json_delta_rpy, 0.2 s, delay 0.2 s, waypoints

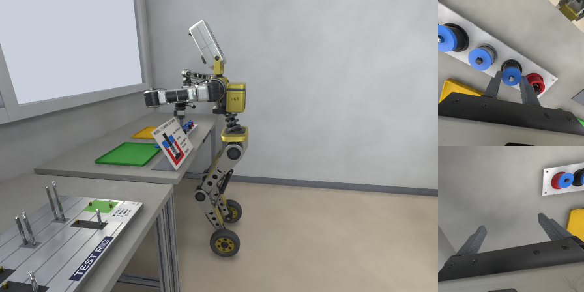R 336 -348 172, 0 0 -100, -9 100 0, 110. L 281 25 58, -1 0 -100, -30 95 0, 39. Base. Camera -151 1414 449, 12 -93 -34, -99 -13 0

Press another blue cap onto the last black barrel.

{"right": {"position": {"x": 0.2, "y": -0.7, "z": -0.3}, "rotation": {"roll": 0.2, "pitch": -0.3, "yaw": 0.6}}, "left": {"position": {"x": 0.0, "y": 0.1, "z": -0.5}, "rotation": {"roll": -0.1, "pitch": -0.2, "yaw": 0.7}, "grip": 0.47}, "base": {"forward": -1.0, "left": 0.0, "turn_left": 0.0}}
